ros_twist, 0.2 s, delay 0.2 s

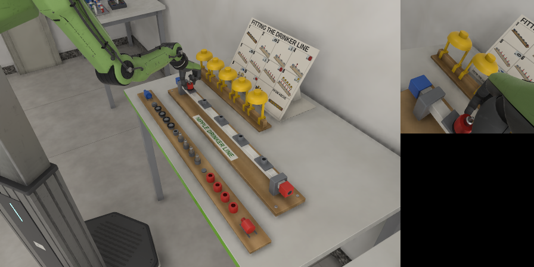R 565 -240 99, 2 6 -100, 96 -29 0, 19, tips 15 23 124, 15 70 125, 6 44 74, -10 40 66. Base. Camera -457 -821 786, 68 37 -63, 43 -90 -7

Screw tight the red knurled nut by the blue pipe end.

twist: {linear: {x: -0.002, y: 0.005, z: 0.003}, angular: {x: -0.35, y: 0.01, z: 0.54}}
gripper: {position: 0.020}
thumb: {thumb_x: 0.000, thumb_y: 0.000, thumb_z: 0.000}
index: {index_x: 0.000, index_y: 0.000, index_z: 0.000}
middle: {middle_x: 0.000, middle_y: 0.000, middle_z: 0.000}
ring: {ring_x: 0.000, ring_y: 0.000, ring_z: 0.000}
cmd_vel: {linear: {x: 0.000, y: 0.000}, angular: {z: 0.00}}
